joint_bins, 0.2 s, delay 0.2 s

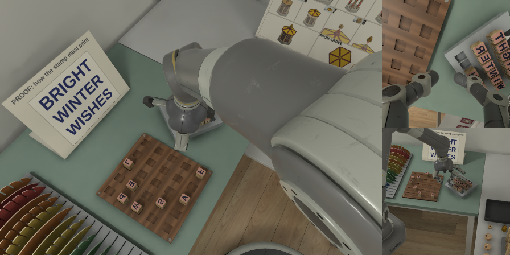R joints -32 40 -32 103 14 48 18, 617 64 74, 6 -4 -100, 74 -67 7, 24, tips 0 -25 176, 30 124 157, 0 23 178, -30 121 160. Torso joints 755. Camera 310 263 749, 40 -28 -87, -51 -86 5

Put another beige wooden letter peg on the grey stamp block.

97 136 108 130 140 142 203 42 128 128 128 128 128 128 128 128 128 128 128 128 128
